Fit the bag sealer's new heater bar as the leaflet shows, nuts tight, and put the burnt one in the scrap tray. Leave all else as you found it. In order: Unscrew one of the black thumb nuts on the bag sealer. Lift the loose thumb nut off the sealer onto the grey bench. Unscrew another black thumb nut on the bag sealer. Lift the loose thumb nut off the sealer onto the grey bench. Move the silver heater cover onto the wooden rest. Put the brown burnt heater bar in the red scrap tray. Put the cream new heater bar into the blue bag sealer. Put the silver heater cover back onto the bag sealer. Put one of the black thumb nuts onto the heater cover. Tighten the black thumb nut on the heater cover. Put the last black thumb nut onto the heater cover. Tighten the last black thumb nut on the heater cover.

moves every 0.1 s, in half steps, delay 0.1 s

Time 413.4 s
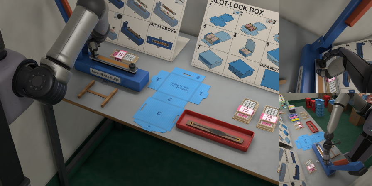C541 R445787637501600500455500589034t512516604i520563605m506563605r492533555e458690565

R499498497497388501500
R499500497497390501500
R497500496497394501500
R496500498500400500500
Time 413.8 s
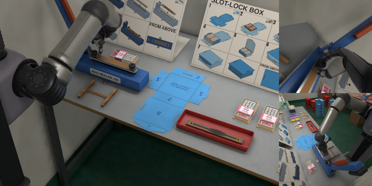C541 R445786637500600500410500543034t512516604i520563605m506563605r492533555e459700569

R496500498500406500500
R496500500500412500500
R496500500500422500500
R496500500498434499500
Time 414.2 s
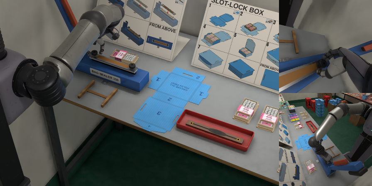C541 R445787637500600501401500489034t512516604i520563605m506563605r492533555e454714576

R496500500498456499500
R496500498
hold
hold
